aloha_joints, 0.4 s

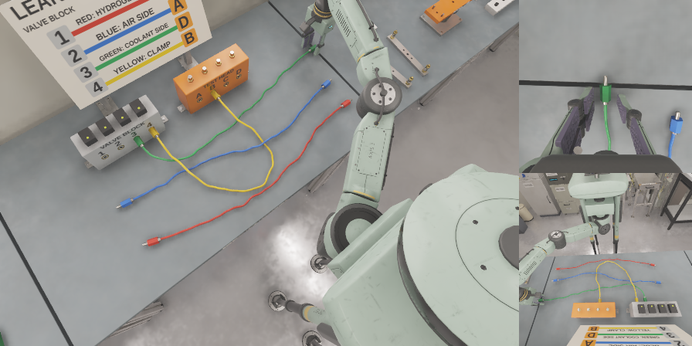R joints 60 103 -95 43 103 -96 73, 766 -419 29, 0 0 -100, -100 -1 0, 38. Torso joints 581. Base. Camera 313 264 902, 22 -26 -94, -63 -78 7
[1.039, 1.802, -1.661, 0.750, 1.793, -1.681, 1.270, 0.32, 0.581, 0.000, 0.000, 0.000]

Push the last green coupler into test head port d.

[1.044, 1.785, -1.659, 0.760, 1.784, -1.666, 1.275, 0.32, 0.581, 0.000, 0.000, 0.000]
